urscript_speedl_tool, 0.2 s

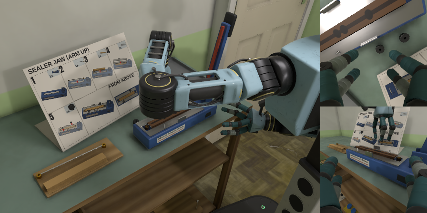R 259 665 803, -98 1 18, 18 -1 98, 112, tips 19 -66 131, 19 66 131, -19 66 131, -19 -66 131. L 17 643 888, -1 100 0, -98 -1 -17, 48, tips 18 32 131, 19 -32 131, -19 -32 131, -19 32 131. Base. Camera 757, 2 62 79, 100 -4 0

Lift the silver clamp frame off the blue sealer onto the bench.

speedl(in_tool([0.000, 0.000, 0.000, 0.00, 0.00, 0.00]), a=5) # right
rq_move(0) # right
set_thumb([0.000, 0.000, 0.000]) # right
set_index([0.000, 0.000, 0.000]) # right
set_middle([0.000, 0.000, 0.000]) # right
set_ring([0.000, 0.000, 0.000]) # right
speedl(in_tool([0.029, -0.045, -0.016, 0.05, 0.02, 0.63]), a=5) # left
rq_move(121) # left
set_thumb([0.000, 0.019, -0.001]) # left
set_index([0.000, -0.015, 0.000]) # left
set_middle([0.000, -0.014, 0.000]) # left
set_ring([0.000, 0.018, 0.000]) # left
set_base([0.000, 0.000, 0.00])
